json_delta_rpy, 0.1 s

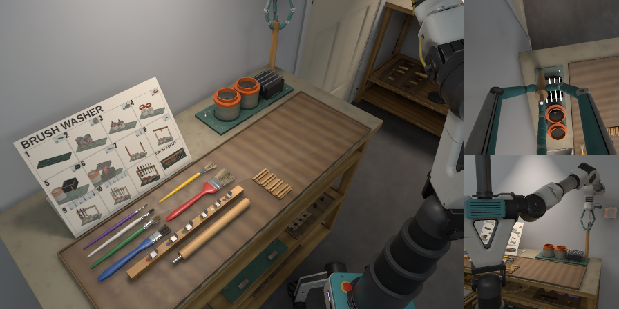R 382 -779 253, -1 0 -100, -13 99 0, 20, tips 0 -17 199, 14 8 199, -14 9 199. Base. Camera 532 498 851, 0 -70 -72, -100 -2 2

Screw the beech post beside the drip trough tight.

{"arm": {"position": {"x": -0.6, "y": 0.1, "z": 0.0}, "rotation": {"roll": 0.0, "pitch": 0.0, "yaw": -8.4}, "grip": 0.03}}
